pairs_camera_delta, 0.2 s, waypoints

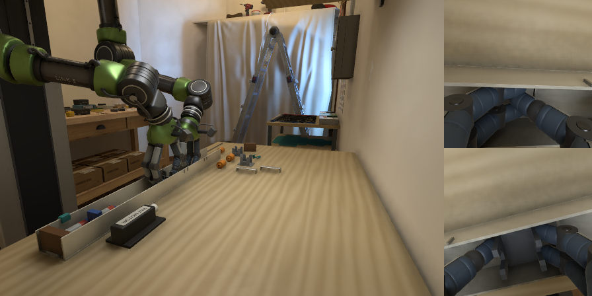R -143 73 642, -1 98 20, -51 17 -84, 34, tips 0 -26 145, 12 24 146, -12 27 146. L -102 62 756, -4 99 12, -37 10 -93, 0, tips 0 2 142, 12 -1 144, -12 1 144. Base. Camera 246, 0 -97 -22

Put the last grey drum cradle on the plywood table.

R: position x=+0 y=-33 z=-8 rotation rx=-0.2 ry=+0.2 rz=+0.5 grip=-15 thumb thumb_x=+0 thumb_y=+25 thumb_z=-10 index index_x=+0 index_y=-22 index_z=-8 middle middle_x=+0 middle_y=-22 middle_z=-7 | L: position x=-2 y=+8 z=+4 rotation rx=+0.4 ry=-0.1 rz=+0.0 grip=+1 thumb thumb_x=+0 thumb_y=-19 thumb_z=-12 index index_x=+0 index_y=+13 index_z=-7 middle middle_x=+0 middle_y=+15 middle_z=-8 | base forward=+0 left=+0 turn_left=+0.0
